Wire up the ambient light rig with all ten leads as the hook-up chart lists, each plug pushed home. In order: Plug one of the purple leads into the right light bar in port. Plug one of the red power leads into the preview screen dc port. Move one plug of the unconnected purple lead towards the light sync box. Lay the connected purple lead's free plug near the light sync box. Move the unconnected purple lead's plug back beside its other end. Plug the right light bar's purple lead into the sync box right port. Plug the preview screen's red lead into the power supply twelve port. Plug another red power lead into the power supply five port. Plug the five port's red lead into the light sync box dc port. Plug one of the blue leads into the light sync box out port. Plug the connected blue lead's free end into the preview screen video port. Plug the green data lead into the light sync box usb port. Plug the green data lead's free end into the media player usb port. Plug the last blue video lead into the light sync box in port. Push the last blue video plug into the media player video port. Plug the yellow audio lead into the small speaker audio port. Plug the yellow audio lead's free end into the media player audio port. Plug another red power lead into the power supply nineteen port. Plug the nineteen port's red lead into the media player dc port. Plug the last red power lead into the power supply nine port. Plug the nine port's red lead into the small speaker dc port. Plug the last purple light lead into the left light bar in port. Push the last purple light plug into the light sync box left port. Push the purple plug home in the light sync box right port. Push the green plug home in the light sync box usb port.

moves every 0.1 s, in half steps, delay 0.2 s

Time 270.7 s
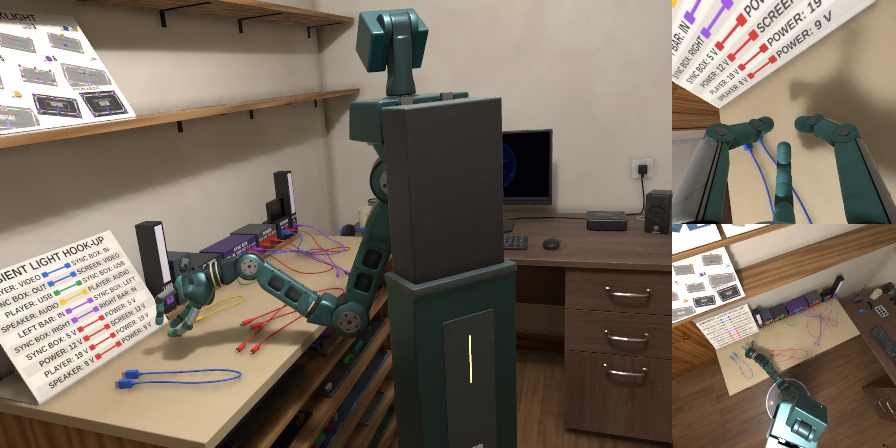C514 R390628558433574494572567519030t500477652i520512653m480512653e498630561

R490516455494490492500
R498504487
hold
R500500503500500500500
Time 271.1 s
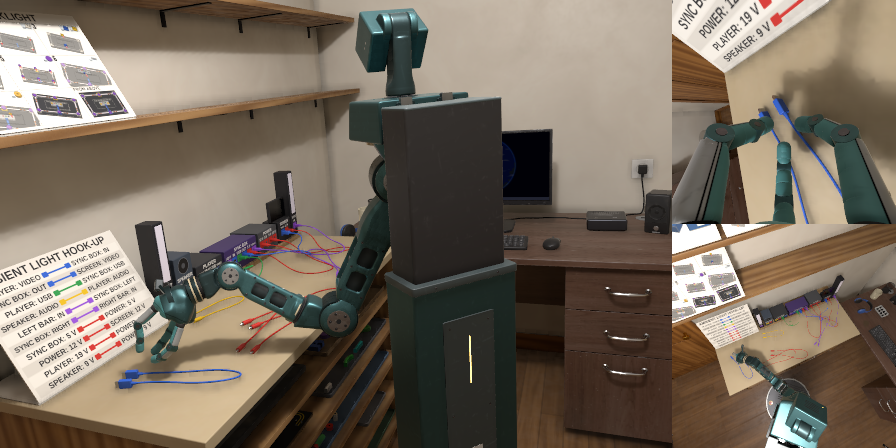C514 R386633540442580482575561525030t500477652i520512653m480512653e492627557

Rt500513500i510506500m490506500
hold
R500498500i510506500m490506500
Ri511507500m489507500
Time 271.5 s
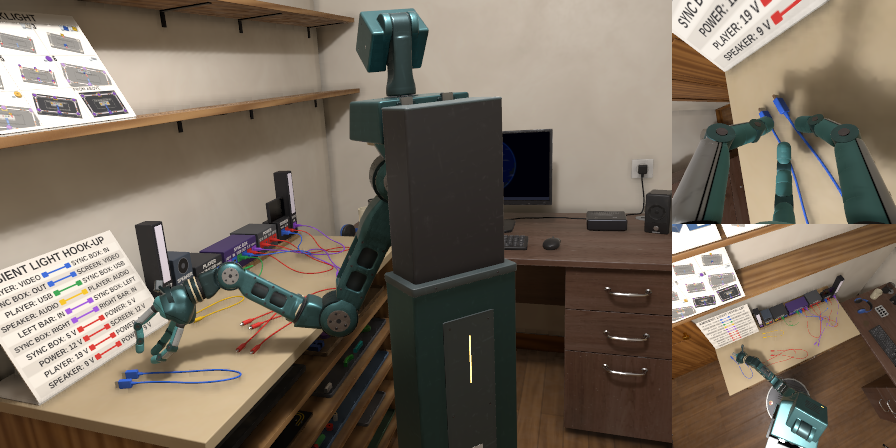C514 R386633540442579481575561525031t500479653i522513653m478512653e492627557

Ri511506500m489506500
hold
hold
hold
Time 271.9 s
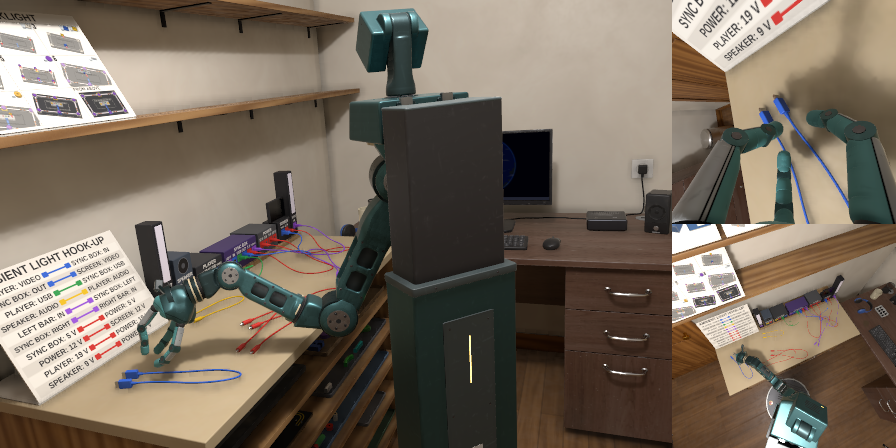C514 R386633540442579481575561525045t500490652i536521653m465520653e492627557

hold
hold
R471516508505498486500
R446530518510496471500
R448534515510496468500
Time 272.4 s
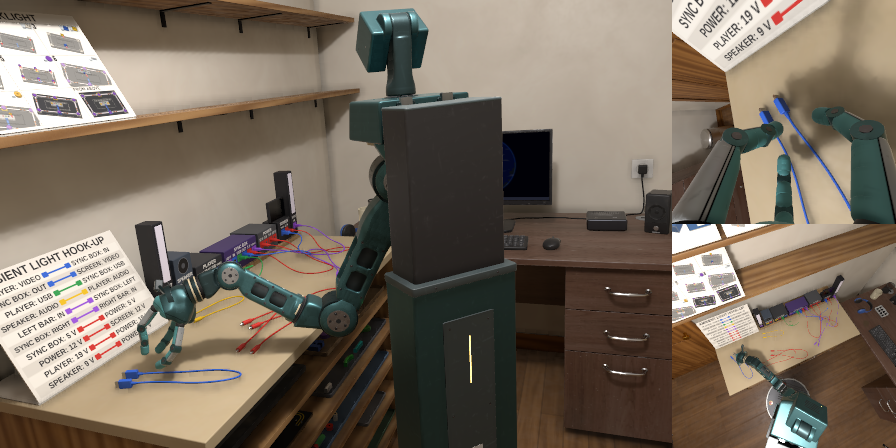C514 R386633540442579481575561525051t500490652i540523653m460523653e492627557

R469532507509498476500
R489522503505500486500
R500510500
R504504493
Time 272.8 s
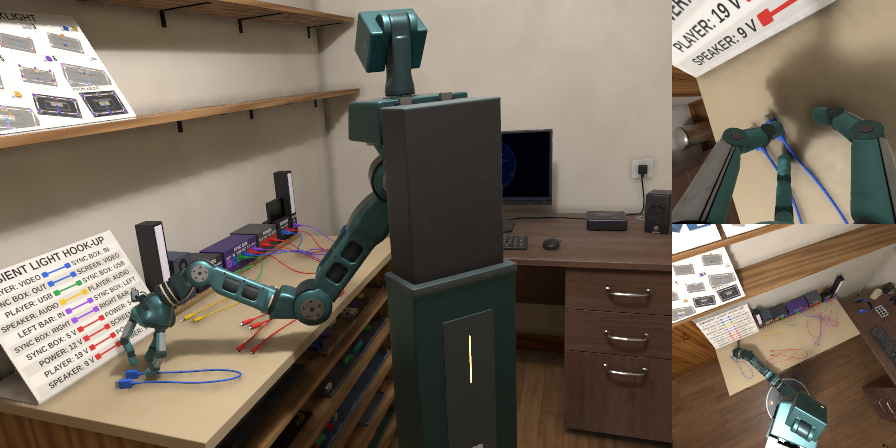C514 R377640542460591486585542531051t500490652i540523653m460523653e477618557

R501502484
R501502479m498501499
R501502479i501500499
R501502479m497502499
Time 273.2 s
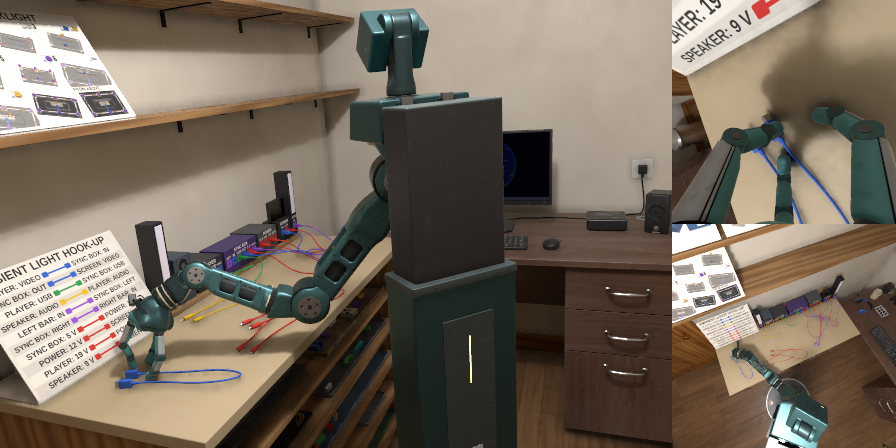C514 R377641541462592487586540531051t500490652i540523653m461523653e476617557

R499502480m499500500
R499500480m500500501
R498500482i499500501
R500500489m501499502
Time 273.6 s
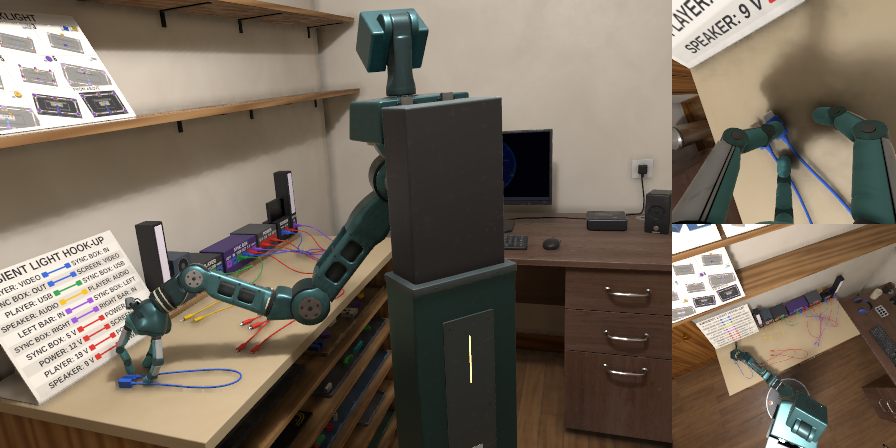C514 R377642537462592487586540531053t500490652i541523652m459524652e476617554

Rm500500502
hold
Rm499501501
Rm497502500
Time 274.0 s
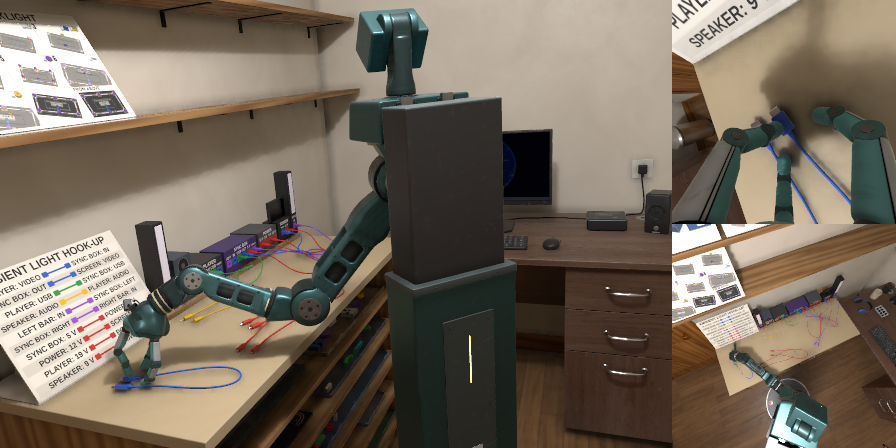C514 R377641534462592486586540531051t500490652i540523653m461523653e476617553

Rm496502499
Rm495503498
Rm494503497
hold
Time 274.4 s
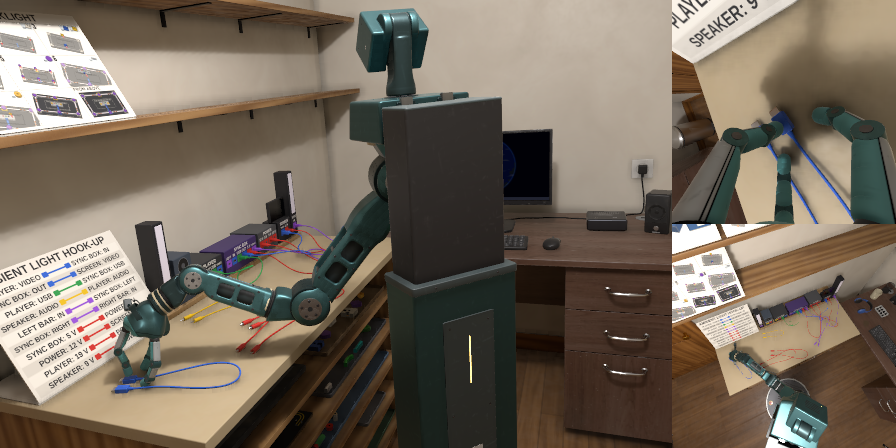C514 R377641534462592486586540531051t500490652i540523653m461523653e476617553

R500502500499500504500t500490500i495497500m507496501
R503502500496500513500i490494500m511494502
R507504498495502517500t500492500i489494500
R507508498494502519500i489494500m510494501
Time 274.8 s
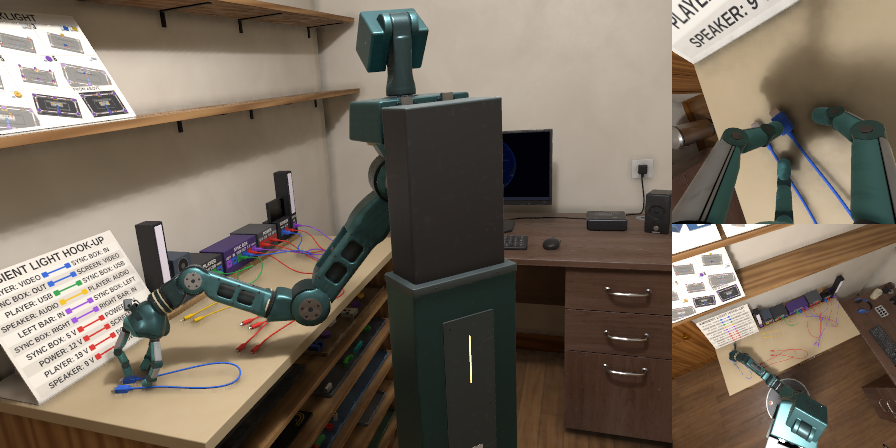C514 R377641534461591486586541531055t500488653i539523653m457525651e477617553

R506512500492502520500i489494500m510494500
R504514501494502519500i489494500m510494500
R503516503496502513500i491495500m510494500
R501516501498500509500m509495501
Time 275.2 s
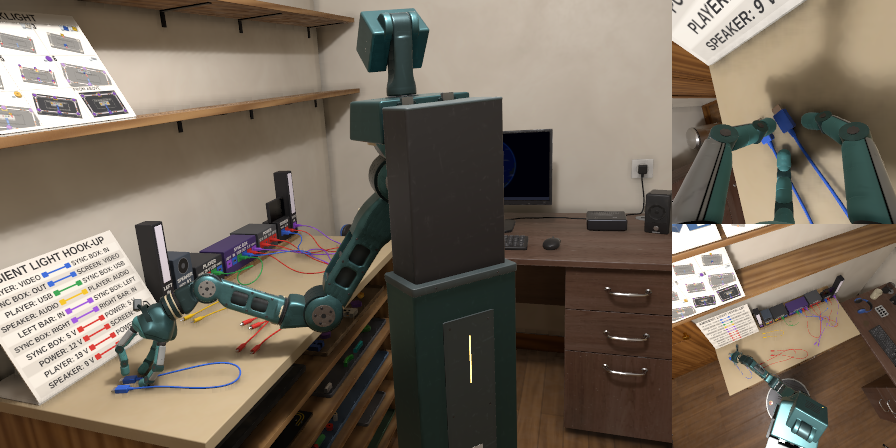C514 R378642533449584482579554527039t500480653i526515653m471517652e484623554

R500516503t500503499i497498499m501499500
Rt500511495i488493494m509495495
Rt500499500i500500501m500500501
Rt500496501i503502502
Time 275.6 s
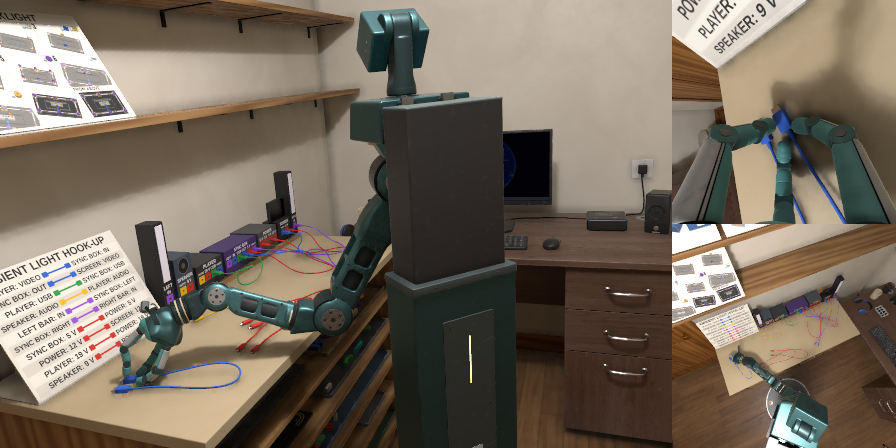C514 R379643534442579480575561526023t500481652i517510652m483510652e488625555

R499504501500502500500m496503505
R500506500t500498501i507504503m495503504
Ri507504503m495503504
Rm494504504
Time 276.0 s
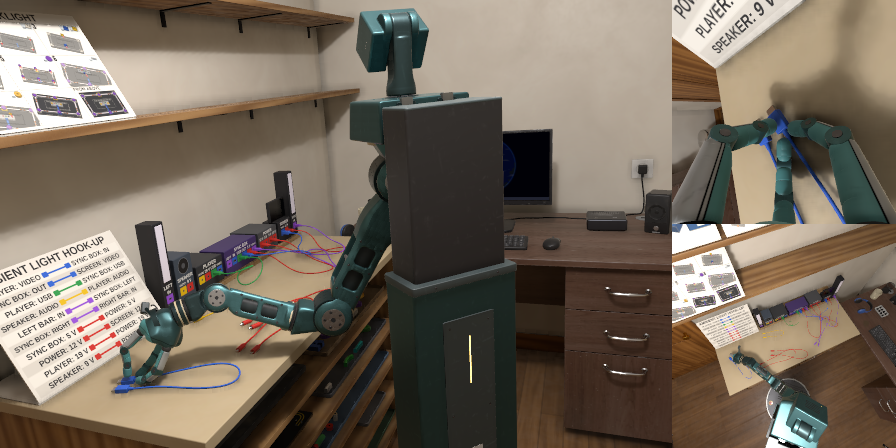C514 R378644534442579481575561525017t500481652i513508651m486508650e488625555

Ri486492492m515492491
Ri484491491m515491490
Ri486492492m514492491
Rm509495494
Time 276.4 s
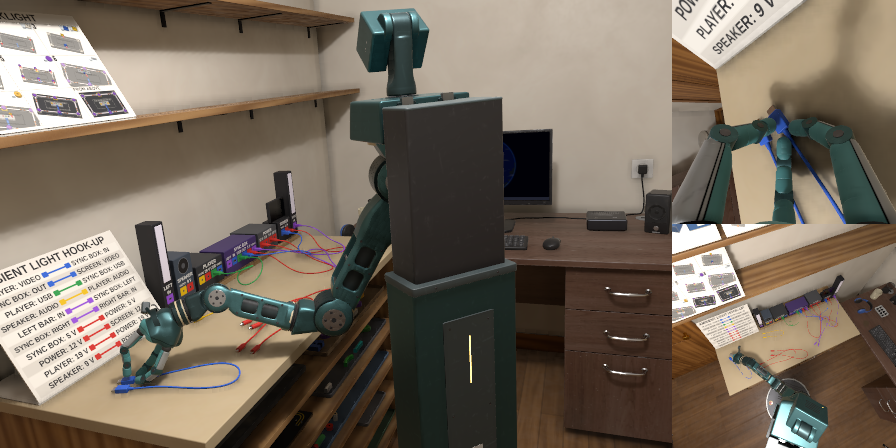C514 R379644534442580481575561525011t500480652i510506649m491505649e489625555

hold
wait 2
Ri492496495
hold
hold
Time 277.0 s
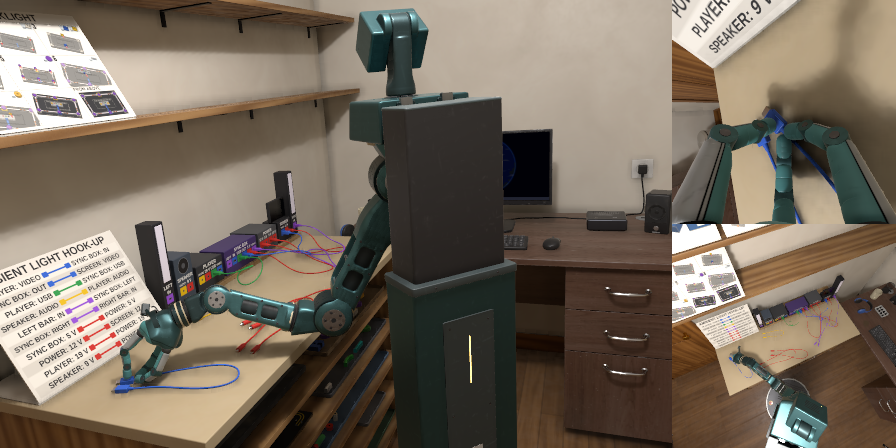C514 R378645534443580481576560525008t500480652i508505648m493504648e489625555

R500490500
R500476500
R500454500
R501440501
R500456500
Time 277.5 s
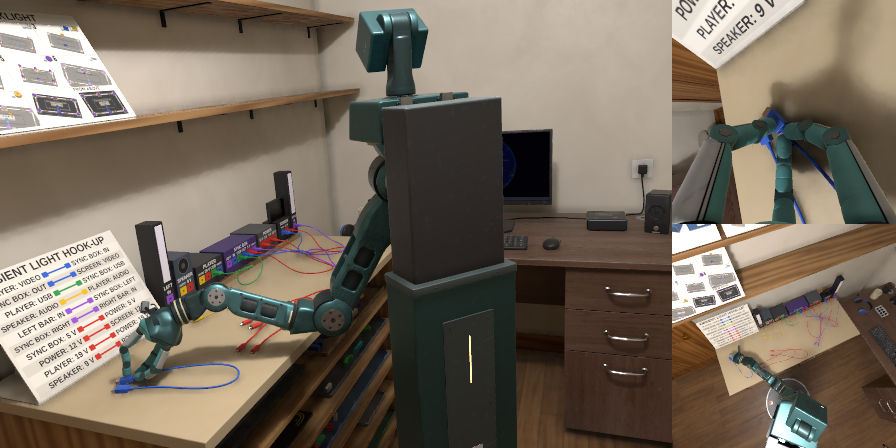C514 R378642534443580481576560525008t500480652i508505648m493504648e488625555

hold
hold
hold
Rt500509500i488493495m510494495
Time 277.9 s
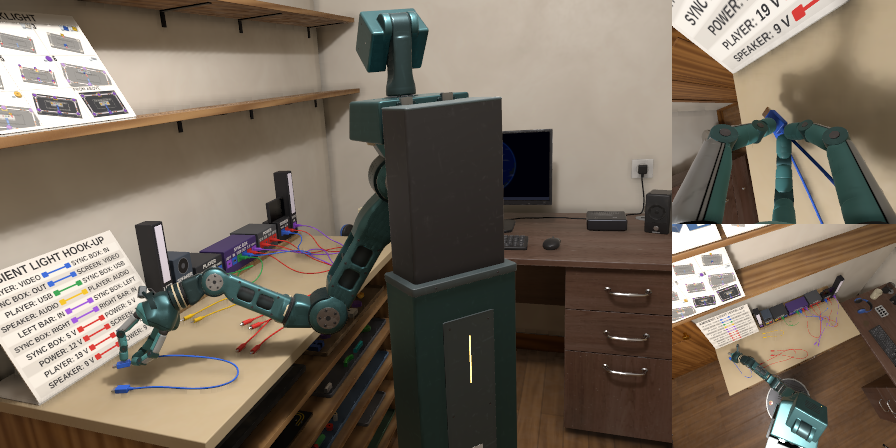C514 R378634534443580481576560525008t500480652i508505648m493504648e486624554

Ri486492489m514492489
hold
Rt500503500
Rt500504499
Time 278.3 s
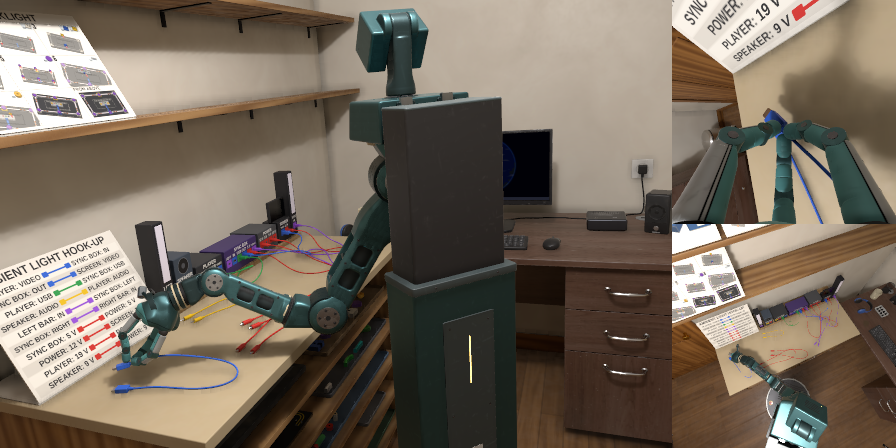C514 R378634534443580481576561525003t500488653i508504648m493504648e486624554

Rt500506499
Rt500507498
hold
hold
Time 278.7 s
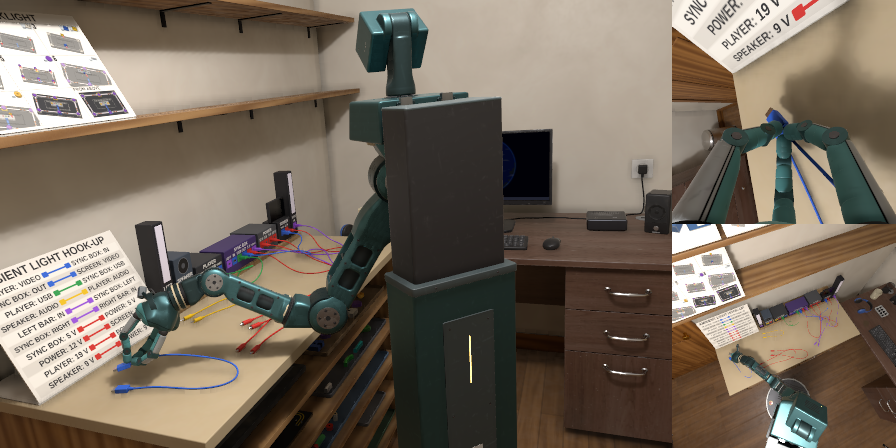C514 R378634534443580481576560525002t500489653i507504647m493504647e486624554

Rt500500499
Rt500499498
Rt500498498
Rt500499498
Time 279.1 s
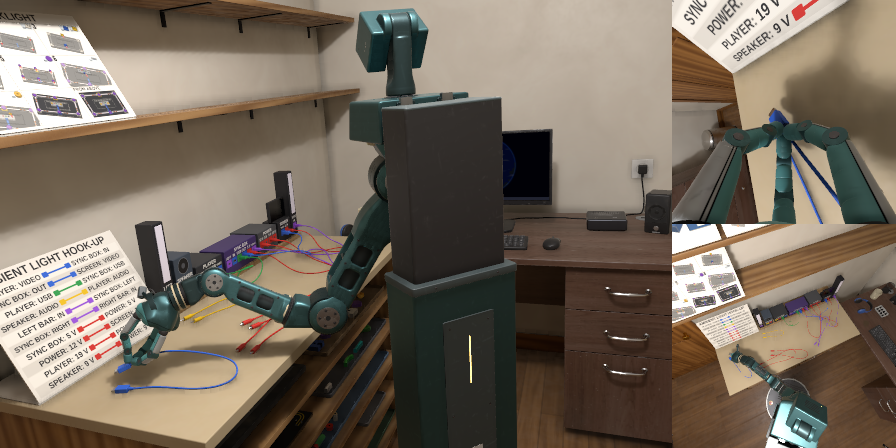C514 R378634534443580481576560525001t500490653i507504647m493504647e486624554

hold
R503494500500500503500t500501501
R513454507499498516500
R526410516500496530500
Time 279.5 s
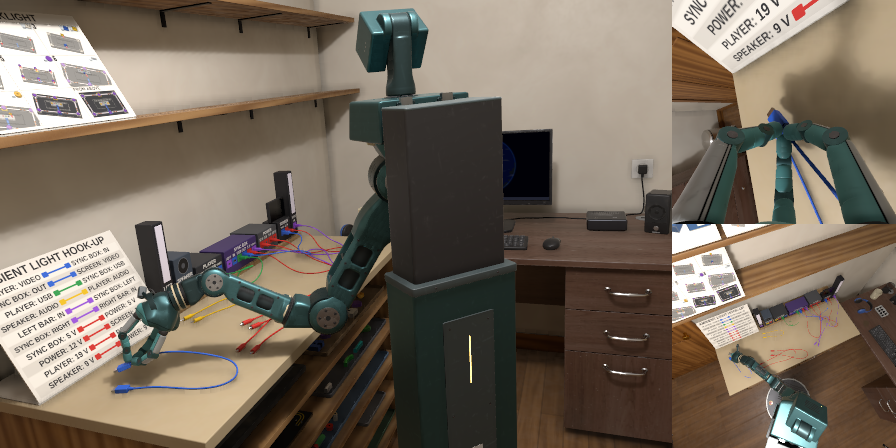C514 R378634534442580481575561525002t500489651i507504647m493504647e486624554

R537390528501498537500
R543396536501500537500
R549410559504504534500t500500501
R553428584505510530500
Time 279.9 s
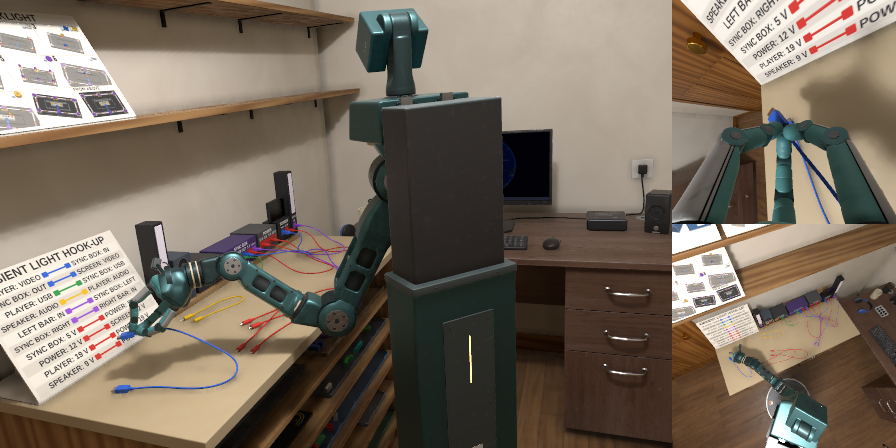C514 R384615538427565480560575527001t500490652i507504647m493504647e491627556

R558452600507514522500t500501501
R560470607508516518500
R555486611509518511500
R549498616509520508500
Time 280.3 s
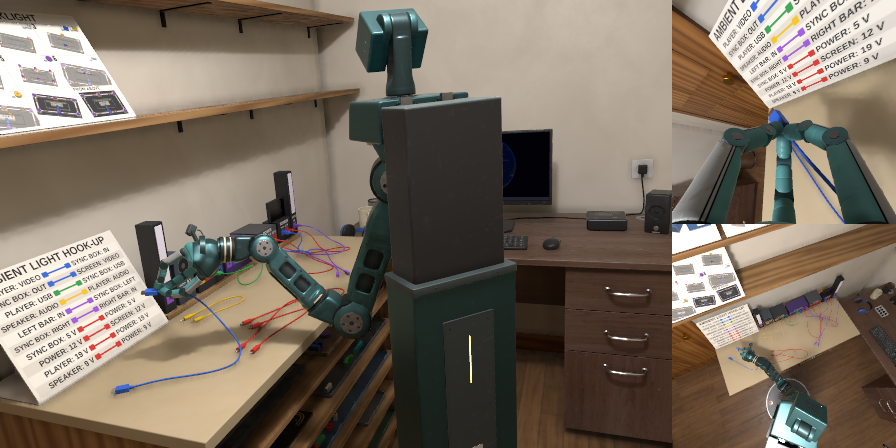C514 R396601556414550489546585526001t500490653i507504647m493504647e500631561

R544508614509520505500
R544514614509522502500
R544518614507522501500
R546524613507522501500
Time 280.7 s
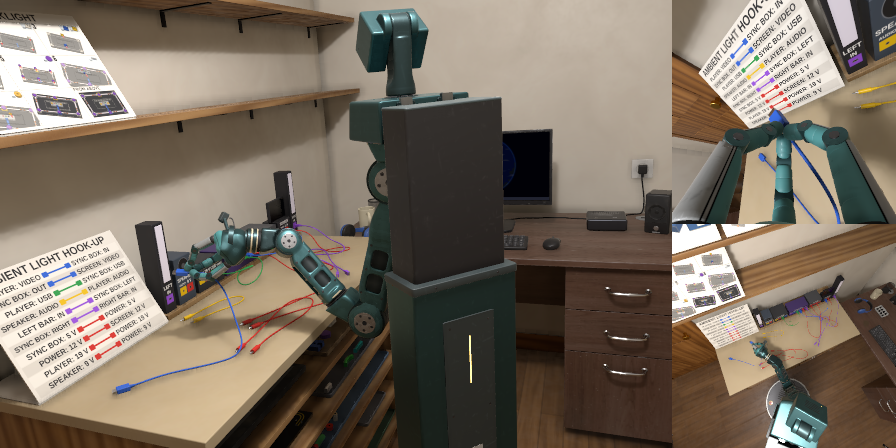C514 R406600581411545505544586525001t500490653i507504647m493504647e510634565

R543528613506522500500
R541528612504524498500
R543526613504524498500
R547522611504522501500
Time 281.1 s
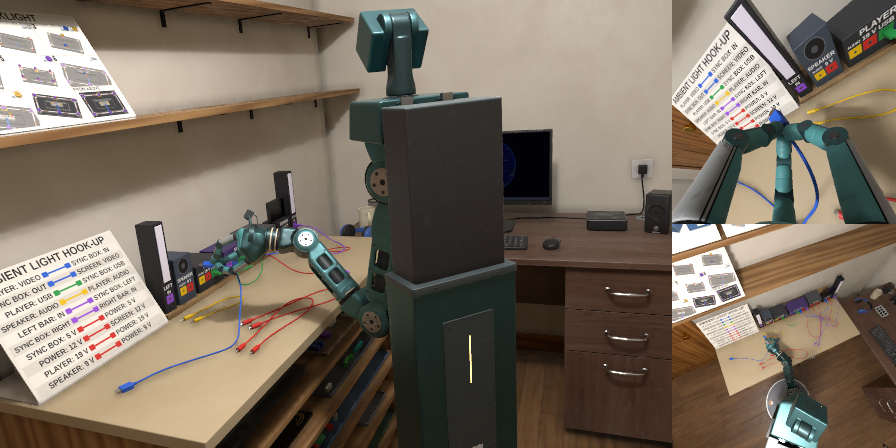C514 R416605607413544521548585522001t500490653i507504647m493504647e517635567

R551518610504522501500
R551514607504524501500
R548514610504522501500
R546514613503522500500
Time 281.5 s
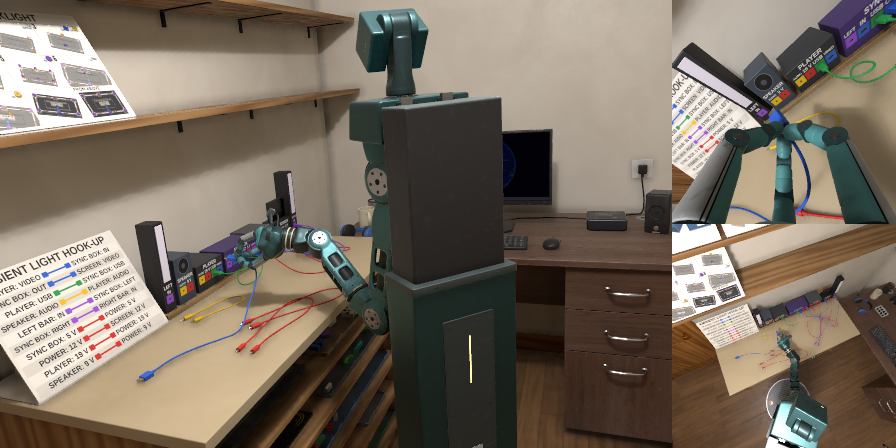C514 R427610631417542536550585516001t500490653i507504647m493504647e520635570

R539516617500520500500
R528516623499516501500
R511518624497512500500
R492520621494508497500
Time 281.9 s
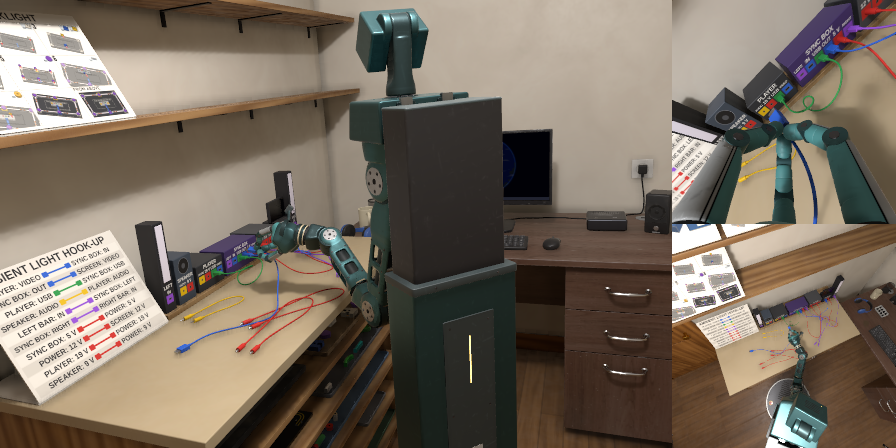C514 R436613657423541548551585509001t500490653i507504647m493504647e519633577

R469524613488504495500
R452530605483500492500
R437540586477498490500
R428550564471494487500
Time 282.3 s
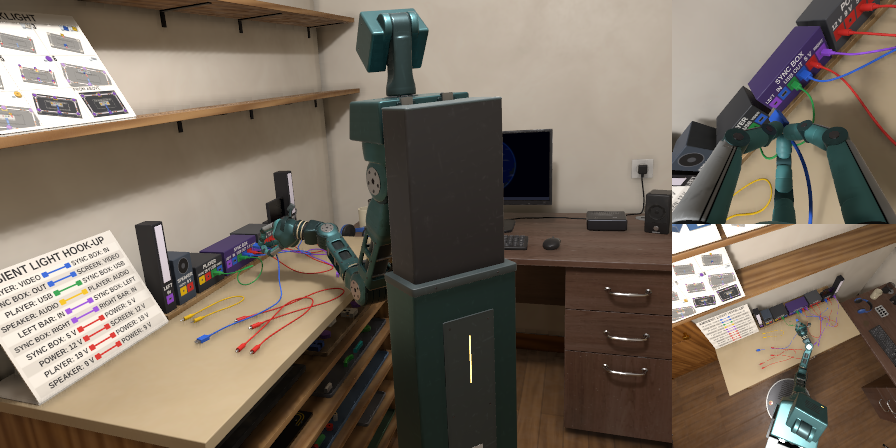C514 R433618683426546549553585501001t500490653i507504647m493504647e513626595

R428552540470492483500
R436546522471494484500
R458528507483496489500
R484510499494498495500
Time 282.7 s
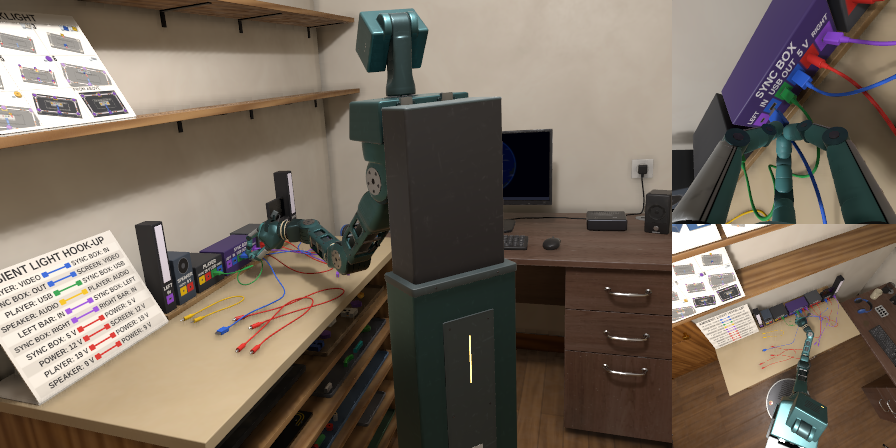C514 R419629695429562534562578487001t500490653i507504647m493504647e502611613

R497500497499500499500
hold
R499500499
hold
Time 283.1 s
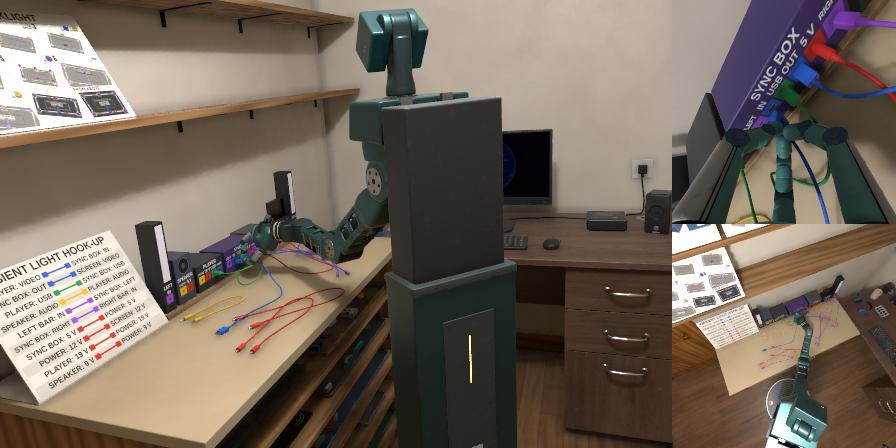C514 R415631696431566530564575483001t500490653i507504647m493504647e498604617

R500502500
R504502501500500506500
R507504501500502511500
R508506500500502511500
